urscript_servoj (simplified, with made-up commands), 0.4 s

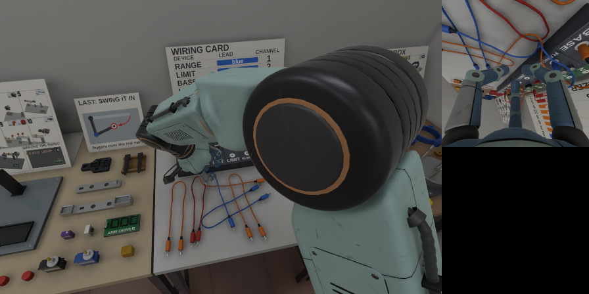R joints -31 21 97 -39 62 55, 463 146 87, 19 -44 -88, 98 1 20, 26, tips 0 -21 146, 18 10 147, -18 11 147. Torso joints 146. Base. Camera 63 195 598, 68 -13 -72, -19 -98 0
servoj([-0.5453, 0.3707, 1.6971, -0.6806, 1.0890, 0.9637])
rq_move(209)
set_thumb([0.000, -0.021, 0.146])
set_index([0.018, 0.010, 0.147])
set_middle([-0.018, 0.011, 0.147])
set_torso([0.146])
set_base([0.000, 0.000, 0.0000])

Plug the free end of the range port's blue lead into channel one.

servoj([-0.4502, 0.5186, 1.4627, -0.3597, 1.4347, 0.5890])
set_index([0.019, 0.010, 0.146])
set_middle([-0.019, 0.011, 0.146])
